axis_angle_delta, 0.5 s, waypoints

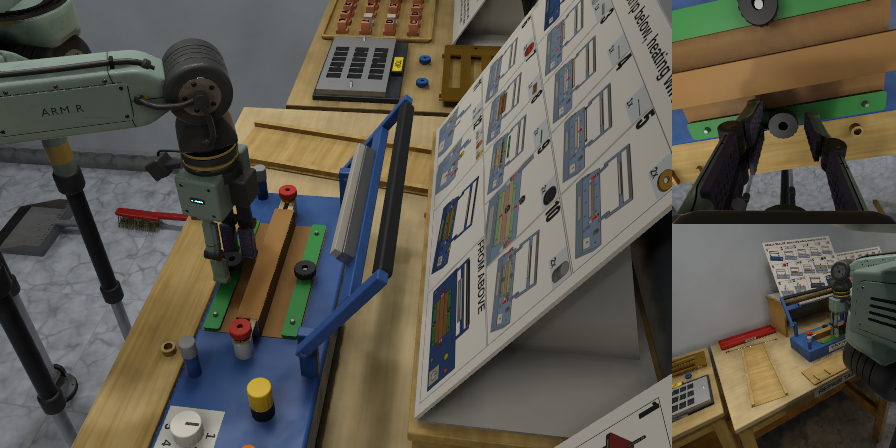R 551 -226 89, 0 0 -100, -20 -98 0, 39. Base. Camera 793 -821 660, -13 76 -64, 99 14 -4

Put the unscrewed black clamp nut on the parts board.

position: 0.0 0.0 0.0; rotation: 0.98 -0.09 -0.15 0.1
base: 0.0 0.0 0.0
